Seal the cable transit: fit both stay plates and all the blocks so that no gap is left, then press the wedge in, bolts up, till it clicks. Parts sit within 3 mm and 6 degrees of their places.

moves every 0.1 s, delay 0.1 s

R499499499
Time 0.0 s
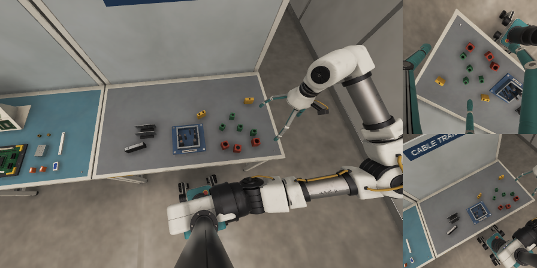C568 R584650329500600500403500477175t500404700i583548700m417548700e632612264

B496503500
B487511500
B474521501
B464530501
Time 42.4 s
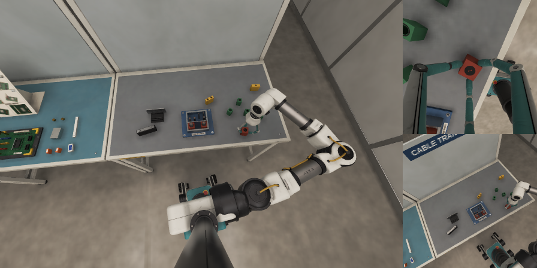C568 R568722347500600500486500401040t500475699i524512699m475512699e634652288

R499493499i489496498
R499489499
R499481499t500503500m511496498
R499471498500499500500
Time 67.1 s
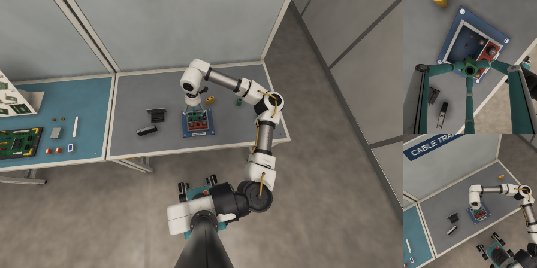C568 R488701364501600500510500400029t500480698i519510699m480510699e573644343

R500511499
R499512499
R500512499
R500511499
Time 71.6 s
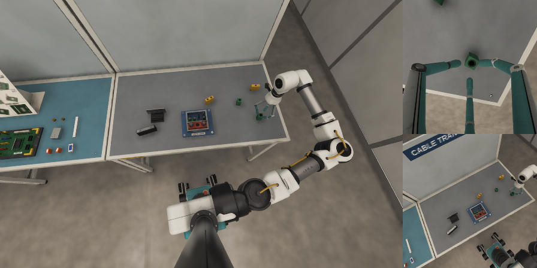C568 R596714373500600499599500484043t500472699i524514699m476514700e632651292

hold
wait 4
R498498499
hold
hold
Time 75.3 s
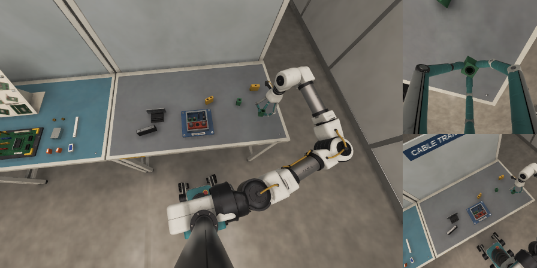C568 R593704374500600501600500491029t500480698i519510699m481510699e631649294

R443470494499496500500
R434484493499496500500
R430493493500496500500
R429497493500495500500
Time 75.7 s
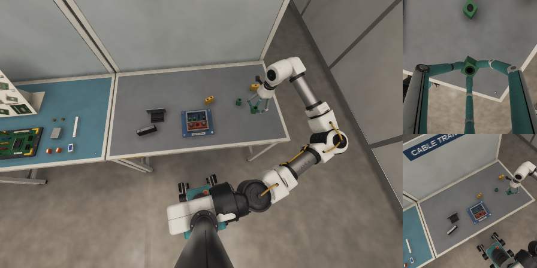C568 R574697372500600500600500496029t500480698i519510699m481510699e626647304

R429498493500495500500e475495533
R428499493500495500500m508498497
R428499493500496500500
R429499493500496500500
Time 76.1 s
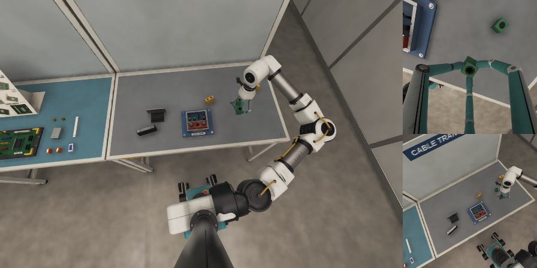C568 R550697371501600500600499501029t500480698i519510699m481510699e616646316

R429499493500496501500
R429498493500496501500m508498498
R430498493500496501500e459496532
R432499493500496500500
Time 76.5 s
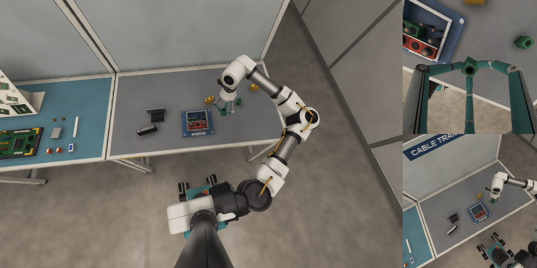C568 R526697369500600500600500506029t500480698i519510699m481510699e602646329

R438500494500496500500
R446501494500496500500
R457503495
R468505496
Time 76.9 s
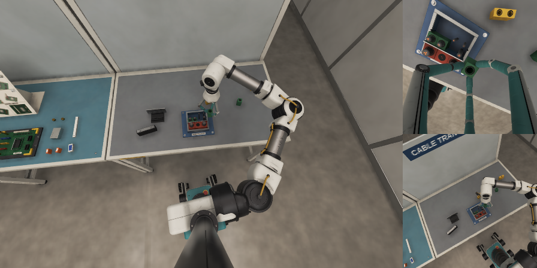C568 R508697366501600500599499510029t500480698i519510699m481510699e589644337

R479505497
R489503498501500501500
hold
hold
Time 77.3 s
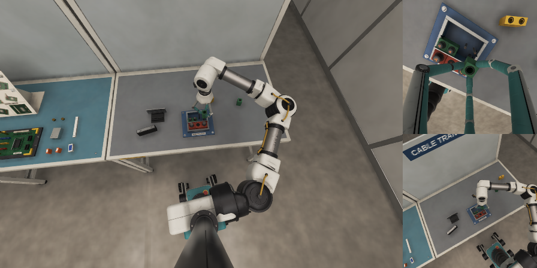C568 R503699366500600500599500510029t500480698i519510699m481510699e585644338

hold
hold
R500500498501500501500
R500502497502501501500i491498498
R500505497
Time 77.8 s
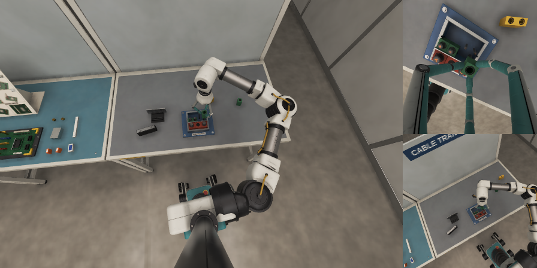C568 R503700366499600501599501510029t500480698i519510699m481510699e586645338

R500507497
R499509498
R499511499
R499512499
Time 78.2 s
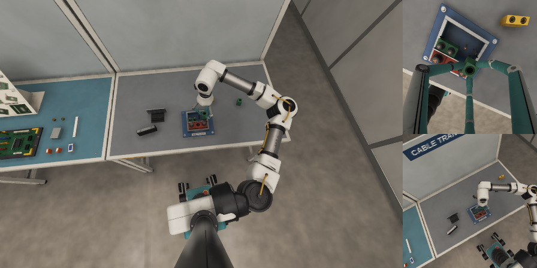C568 R503703366499600502600501510029t500480698i519510699m481510699e587646338

R499512499
R499511499
R499511499
R499511498
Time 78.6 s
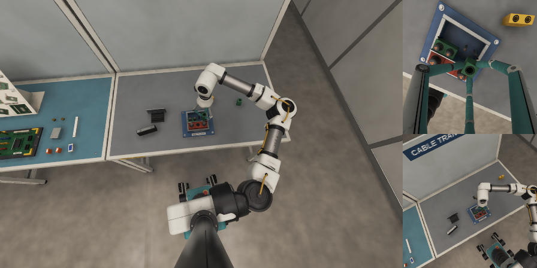C568 R503707366499600502600501510029t500480698i519510699m481510699e587648338

R499512498
R499512498
R499512498
R500512499
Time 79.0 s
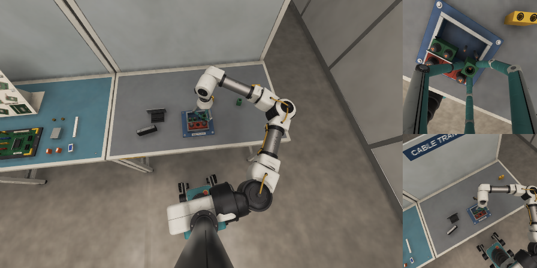C568 R503712366499600502600501510029t500480698i519510699m481510699e587650338

R500511499
R500508499m509499499
hold
Rm509498498
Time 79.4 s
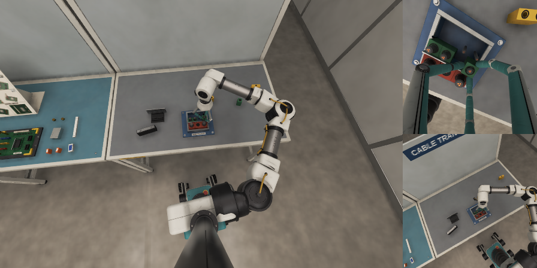C568 R503715366499600502600501510029t500480698i519510699m481511699e588652337

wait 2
Rm508498498
Rt500501500i493498498m506499499
Ri498499500m502500500
R499498499t500499500i501500500m499500500
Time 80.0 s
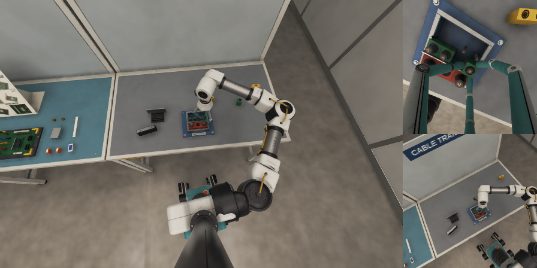C568 R503715366499600502600501510030t500480698i519510699m481511699e588652338

R499497499t500499500i501501500m499501500
R500495499t500498500i501501500m498501500
R500489498t500497500i502502500m498501500
R500483498t500497500m498501500
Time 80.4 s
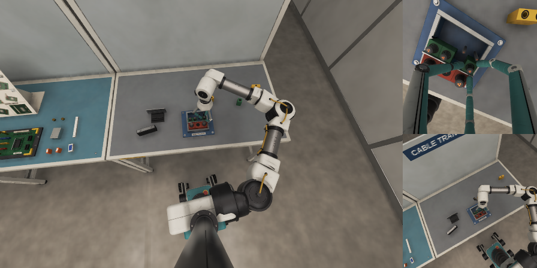C568 R503714366499600502600501510033t500478698i521511699m479512699e588651337

R499477498t500497501m499501500
R499476499t500497501m499501500
R499481499i500501500
hold
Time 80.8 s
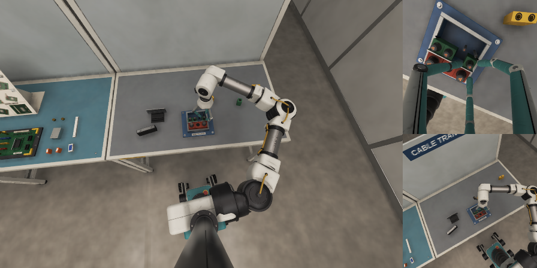C568 R503707366499600502600501510039t500474699i523512699m477513699e587648338

hold
hold
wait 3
R499500498
hold
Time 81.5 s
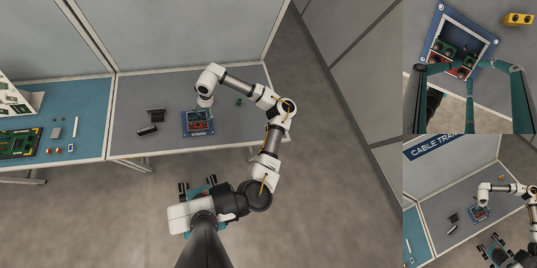C568 R503706366499600502600501510039t500474699i523513699m477513699e587648338

hold
hold
B501500500
B509497500
B523492500
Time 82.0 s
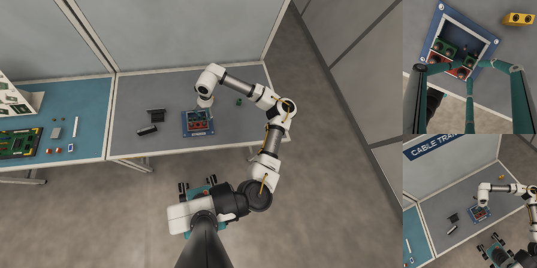C568 R503706366499600502600501510039t500474699i523513699m477513699e587648339

B534488500
B536487500
B527490500
hold
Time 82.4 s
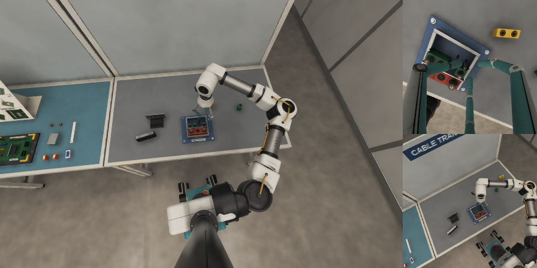C568 R504707366499600502600501509040t500474699i523513699m477513699e588648338

hold
hold
hold
hold
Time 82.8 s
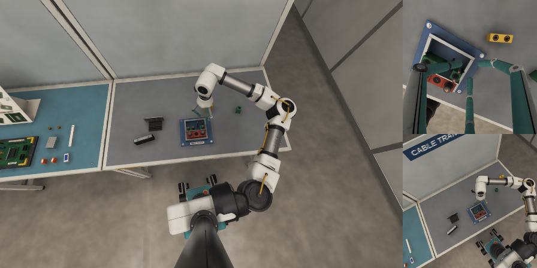C568 R502706366499600502600501510040t500474699i523513699m477513699e586648338

hold
hold
hold
hold
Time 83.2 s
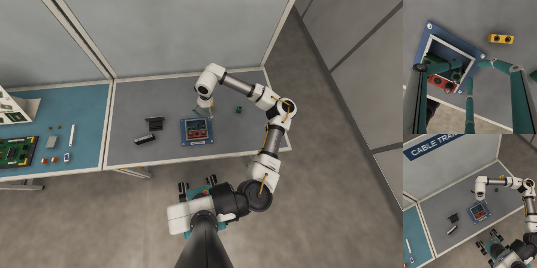C568 R503706366499600502600501510040t500474699i523513699m477513699e587648338

hold
R490496499500495500500t500504500i497498500m503498500
R479494499500488500500t500505500i496498500m504498500
R461494500500480499500i496498500m504498500
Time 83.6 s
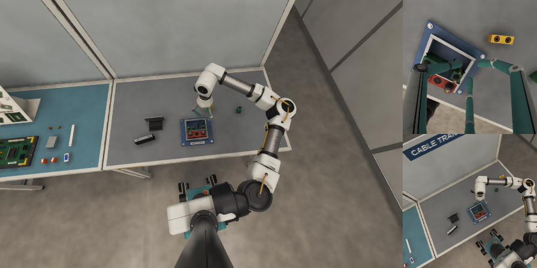C568 R501705366499600502599501514034t500477699i520512699m479512699e585648339

R448496501500473499500t500504500i496498500m504498500
R437497501500468499500t500506498i492495497m508495497
R433498501500465499500t500501500i499499500m502499500
R431498500500464500500t500504499i494497498m506497498
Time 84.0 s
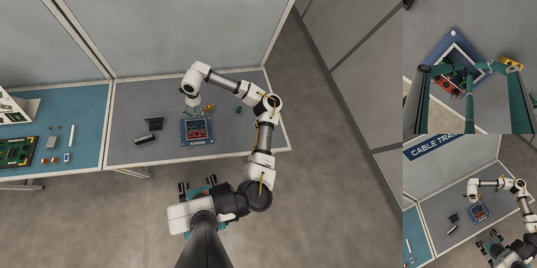C568 R482705366500600501588500547020t500483698i514508698m486508698e567647344

R430499500501464500500t500510497i488493496m512493496
R430499501501464500500t500501500i499499500m502499500
R430499501501464500500t500495502i506503503m494504503
R430499501500463500500
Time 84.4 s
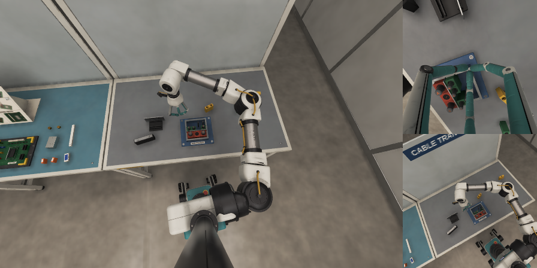C568 R459705367500600500561499579015t500484698i512507698m489506698e544646347

R430499500500463501500
R431500500500463501500
R432502500501464501500
R437507501501466500500
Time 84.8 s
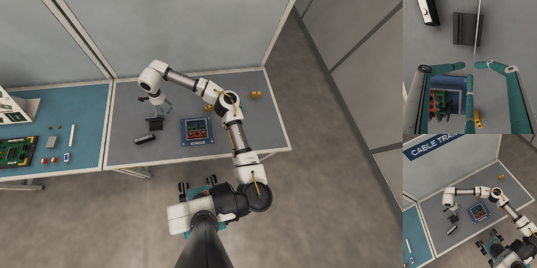C568 R436705368500600499523501597024t500481699i516509700m484510700e521644343

R444513500501469500500
R457518500501477500500
R471519499501485501500
R485513500
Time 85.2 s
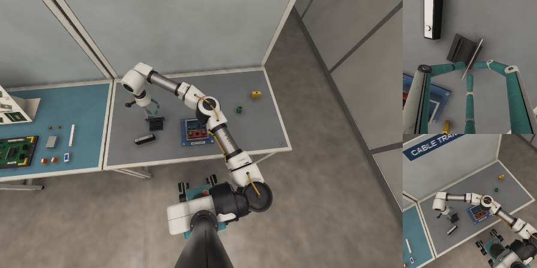C568 R421710368501600499493501600024t500481699i516509700m484510700e504646336

hold
hold
R499499498
R500499498500500500500
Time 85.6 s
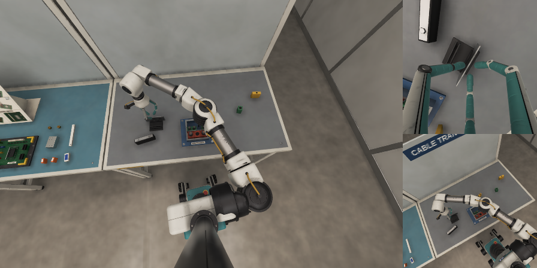C568 R419712369500600500491500600024t500481699i516509700m484510700e503646336

hold
R500499499
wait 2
R501500499500499500500
R503502499
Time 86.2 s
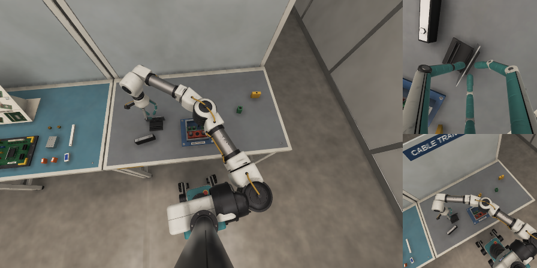C568 R419712369500600500491500600024t500481699i516509700m484510700e502647335

R504505499
R504508499500499500500
R503511499
R501513499
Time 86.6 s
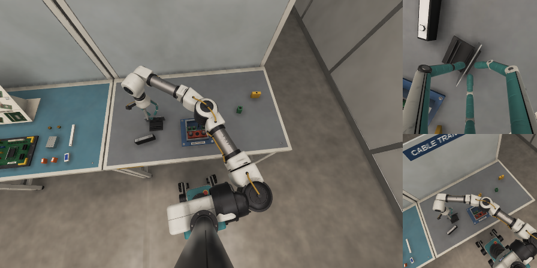C568 R421715369500600500490500599024t500481699i516509700m484510700e504648336

R500513499
R500511499
hold
R500502498
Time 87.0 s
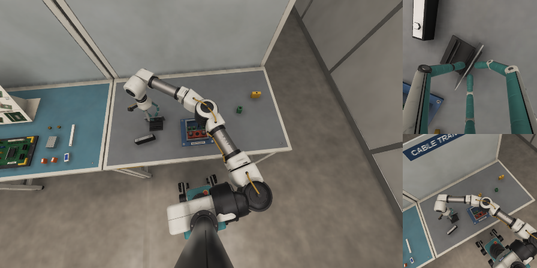C568 R421719369500600500489500599024t500481699i516509700m484510700e504650337

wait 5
R500499499
hold
hold
Rt500505500i495497500m505497500
hold
Rt500505500i495497500m505497500
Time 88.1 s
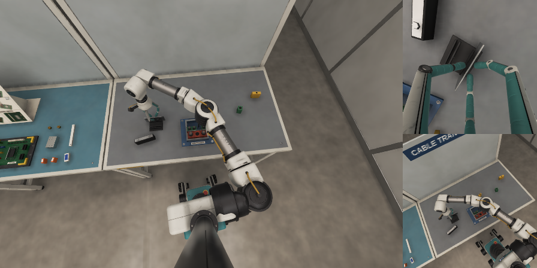C568 R421719369500600500489500599016t500485699i512507700m488507700e504650337

Rt500505500i495497500m505497500
Rt500505500i495497500m505497500
Rt500505500i495497500m505497500
Rt500501500i499499500m505497500
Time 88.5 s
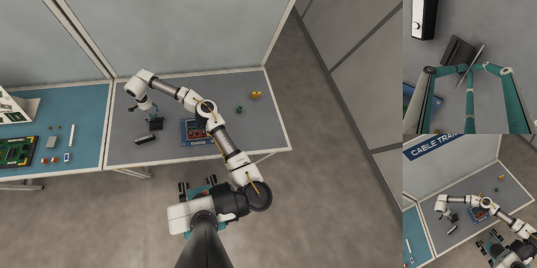C568 R421719369500600500489500599005t500490700i507504700m493505700e504650337

Rt500501499i498499499m502499499
Rt500506498i494496497m505496497
Rt500509497i490494496m507495496
R500499498i491494496
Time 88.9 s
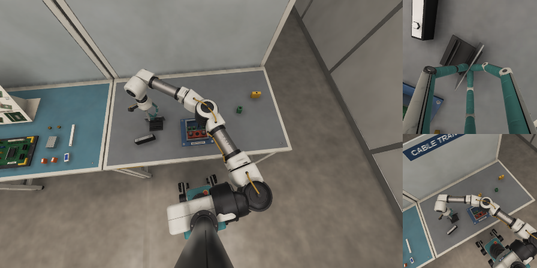C568 R421719369500600500489500599002t500491699i505504699m495504699e504650337

Ri493494497m507494497
hold
hold
R500495499
R500489499
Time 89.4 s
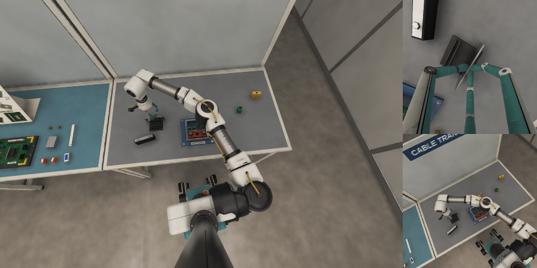C568 R421719369500600500489500599001t500491699i505504699m495504699e505650337

R500478499
R499468498
R502457498
R506448497
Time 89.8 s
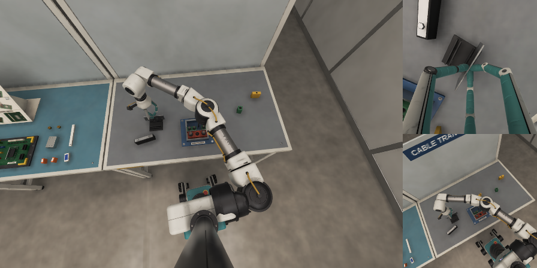C568 R421712369500600500489500599001t500491699i505504699m495504699e504645336

R520448494i494493497m506494497
R538457490
R556472487
R566485485
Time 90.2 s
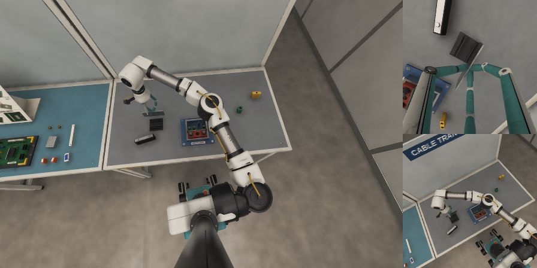C568 R429696367500600500489500599001t500491699i505503699m495503699e517638341

R570494484
R571498483
R570499483e572500507
R570499483e571495502
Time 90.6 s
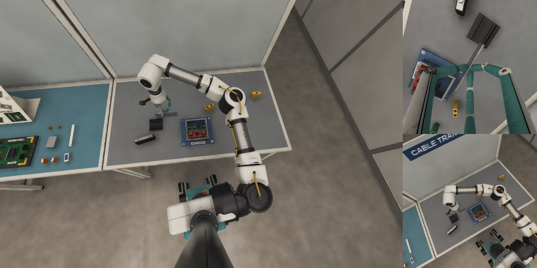C568 R452694362499600501489499599001t500491699i505503699m495503699e541639346

R568500483e568496498
R566501483e567500494
R560502485e559504492
R551505488i495493497m505493497e551507491
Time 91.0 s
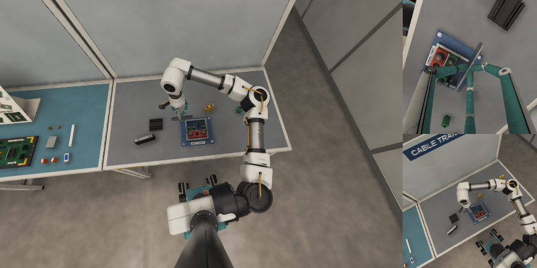C568 R474694357499600501489499599001t500491699i505503699m495503699e564638344

R540509489
R529512493
R518509495
R509505496500501499500
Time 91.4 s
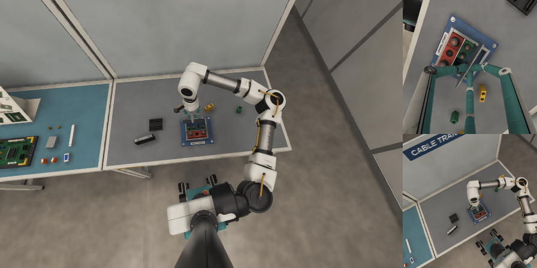C568 R488697354499600500489500599001t500491699i505503699m495503699e575641342

hold
hold
hold
R497505501499500496500
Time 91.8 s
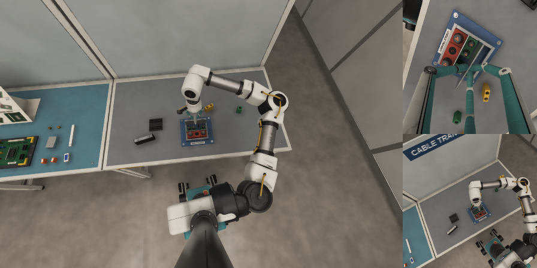C568 R489698354500600500490500600001t500491699i505503699m495503699e576641342

R496511503498500493500
R495517503498499493500
R496519502498499495500
R499517499
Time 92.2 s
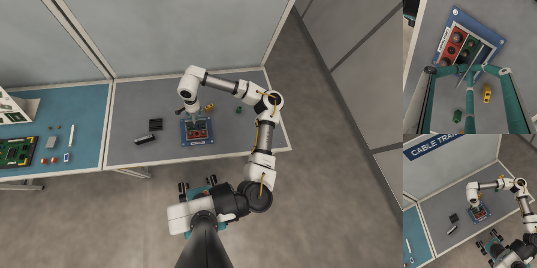C568 R489703355507600498490503599001t500491699i505503699m495503699e571642343

R500514497
R500511496
R499508496i496493498m504494498
R499507497
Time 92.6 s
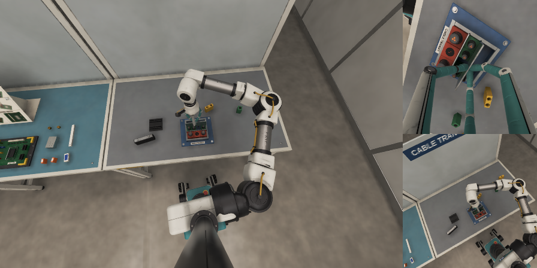C568 R489708354507600497489504599001t500491699i505503699m495503699e571645343

R499506498
R499504499
R499502499
R497501499
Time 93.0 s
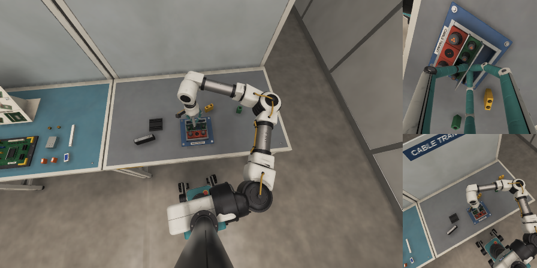C568 R489709354507600497489504599001t500491700i505503699m495503699e571646343

R495501499501501500500
R496500498501502500500
R498500498500502501500
R499501498
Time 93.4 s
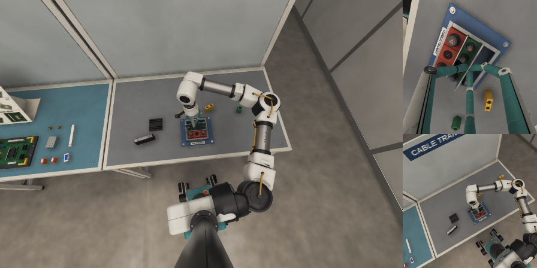C568 R488710354507600498491503600001t500490700i505503699m495503699e570646344

R500502499500501502500
R501502499500500502500
R502500499501500503500
R503499499501499503500
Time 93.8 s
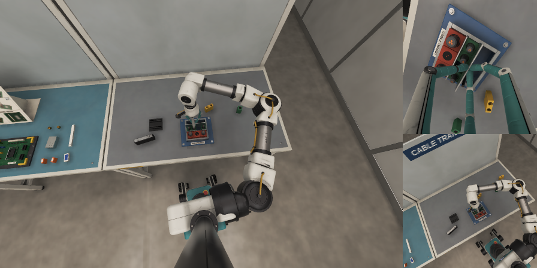C568 R488711354505600497491503600001t500490700i505503699m495503699e572647343

R503499499501499503500
hold
R501499499500499501500
hold
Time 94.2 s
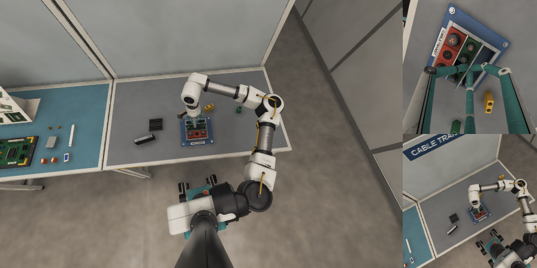C568 R489711354502600498490502600001t500490700i505503699m495503699e575648342

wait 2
Rt500507497i497495498m503495498
R499498499t500502499i499498499m501498499
R499497499t500499500i501500500m499500500
R499495498t500499500i501501500m499501500
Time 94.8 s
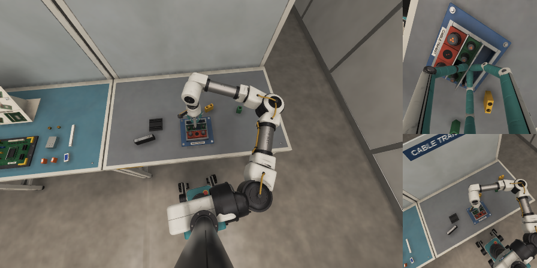C568 R489711354502600498490502599003t500489700i506503699m494503699e575648342

R499492498t500499500i502501500m498501500
R499490498t500498500i502501500m498501500
R499492499i505503500m496502500
R499495499t500499500m496502500
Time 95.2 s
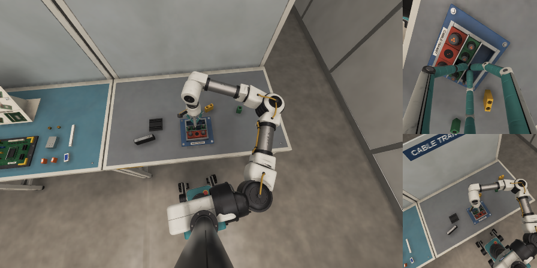C568 R489709354502600498490502599009t500487700i508505699m492505699e575647342

hold
hold
hold
R505492501501501500500t500495500i505503500m495503500
R513486505501503500500t500489500i509505500m490506500
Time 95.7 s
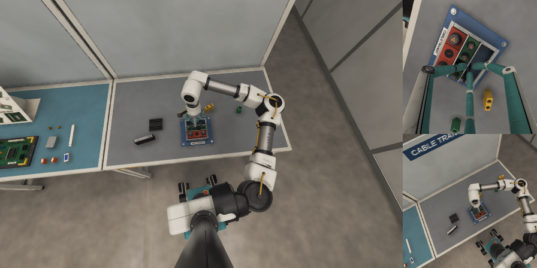C568 R489708354502600498490502599015t500486700i512507699m488507699e575646342

R529485512501504501500t500486500i512507500m487507500
R543490517500506501500
R555495523500507500500
R560498525500507500500m499501500
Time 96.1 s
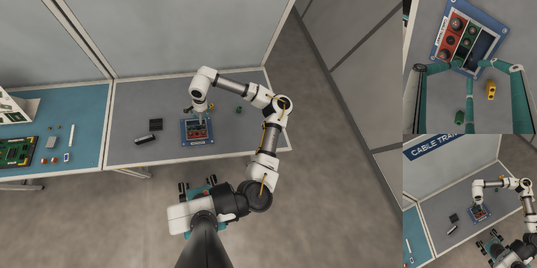C568 R502704360501600499496501600043t500472700i524514700m476514699e586645338

R562498526501507500500e547500475
R562499526501507500500
R562498526501508500500
R562499526500508499500
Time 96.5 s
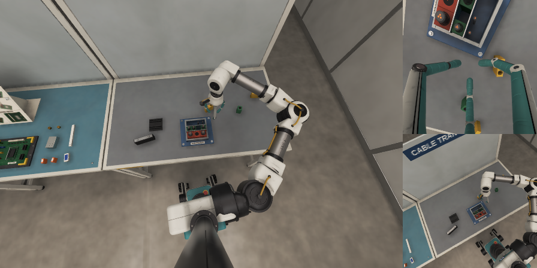C568 R522704369500600499505501600043t500472700i524514700m476514699e600646330

R562499527500508499500
R562499527501507499500
R562501526501507500500
R561504525501507500500
